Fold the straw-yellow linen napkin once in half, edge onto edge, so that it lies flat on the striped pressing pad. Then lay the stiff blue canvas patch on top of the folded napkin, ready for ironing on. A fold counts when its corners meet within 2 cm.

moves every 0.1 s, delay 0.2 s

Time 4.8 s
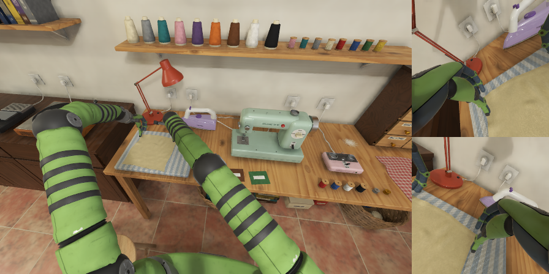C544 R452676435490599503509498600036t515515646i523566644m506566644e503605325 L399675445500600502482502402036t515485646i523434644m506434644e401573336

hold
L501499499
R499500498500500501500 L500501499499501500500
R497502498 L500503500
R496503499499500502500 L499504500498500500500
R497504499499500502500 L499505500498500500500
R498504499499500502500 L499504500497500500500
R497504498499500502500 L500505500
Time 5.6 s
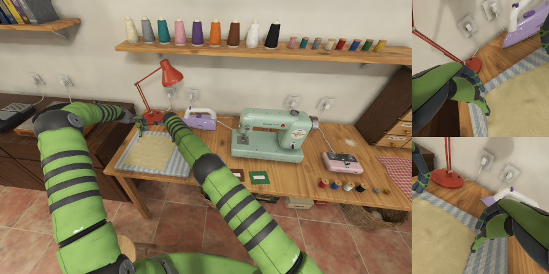C544 R451677435489599502509499600036t515515646i523566644m506566644e503606325 L399677445500600501481501402036t515485646i523434644m506434644e401574337

R497505498499499502500 L500505500497500499500
R498505498499499503500 L500506500497500499500
R499505499 L500506500497500499500
R500504499499500502500 L500505500497500500500
R500504499499500502500 L501504499
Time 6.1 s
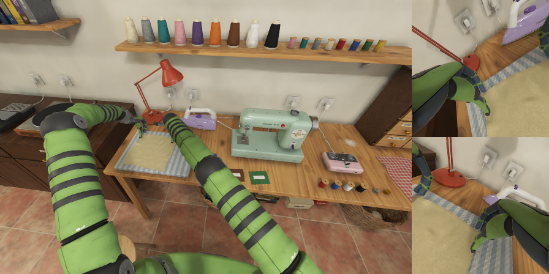C544 R449679435486599500508501600036t515515646i523566644m506566644e505610327 L398679445501600496481497402036t515485646i523434644m506434644e401577339

R501505498 L501504499
R501505497 L501504499
R502505497 L500504499
R501504498 L501504499
R501504498 L501504499
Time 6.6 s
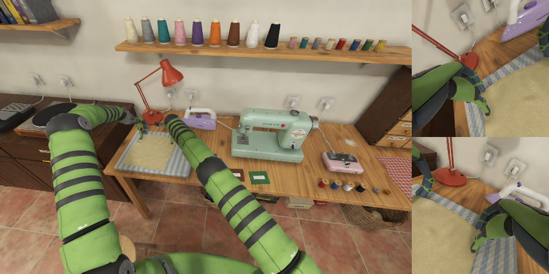C544 R448682435484599499508502600036t515515646i523566644m506566644e506613328 L398682445501600493481494402036t515485646i523434644m506434644e402580341

R501505498 L501504499
R502504498 L500504499
R502504498 L500503499
R502503498 L501503499
R502503498 L501503499
